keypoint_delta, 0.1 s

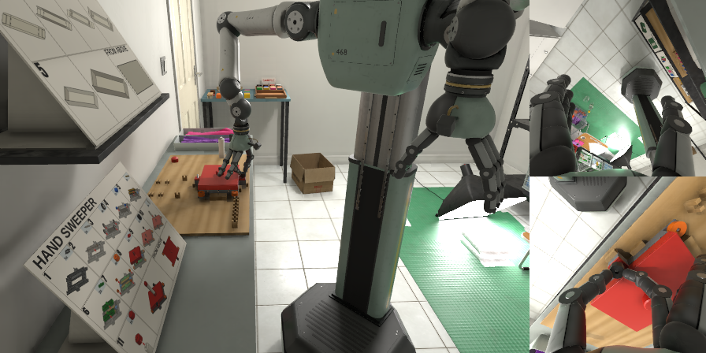R -83 520 1222, 1 100 0, -64 1 -77, 14, tips 0 -17 145, 23 103 129, 0 15 146, -23 98 133. L 296 242 515, 0 100 0, -72 0 69, 126, tips 0 76 145, 23 -74 147, 0 -74 147, -23 -74 147. Base. Camera 1400, 0 41 91, 100 0 0

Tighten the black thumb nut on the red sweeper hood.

R499494501495500495502499501t500501500i500500500m500499500r500505495 L500500500 B500500500
